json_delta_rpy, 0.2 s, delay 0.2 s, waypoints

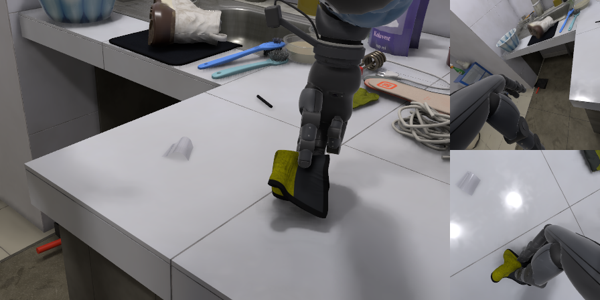R 318 -541 61, -67 28 -69, 64 -26 -73, 7, tips 16 27 124, 24 50 125, 6 51 124, -14 43 56. L 361 -41 186, 0 0 -100, -100 0 0, 96, tips 17 13 122, 29 -106 123, 6 -107 125, -18 -107 121. Camera -281 -376 409, 87 -8 -48, -7 -100 4

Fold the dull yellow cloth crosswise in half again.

{"right": {"position": {"x": 29.5, "y": -12.0, "z": -25.0}, "rotation": {"roll": -0.1, "pitch": 1.2, "yaw": 0.0}, "grip": 0.00, "thumb": {"thumb_x": 2.0, "thumb_y": 17.0, "thumb_z": -4.0}, "index": {"index_x": -0.9, "index_y": -7.3, "index_z": -2.5}, "middle": {"middle_x": 0.0, "middle_y": -2.6, "middle_z": -1.7}, "ring": {"ring_x": 0.2, "ring_y": 0.1, "ring_z": 0.0}}, "left": {"position": {"x": -0.2, "y": 0.5, "z": -0.1}, "rotation": {"roll": 0.0, "pitch": 0.1, "yaw": 0.0}}}
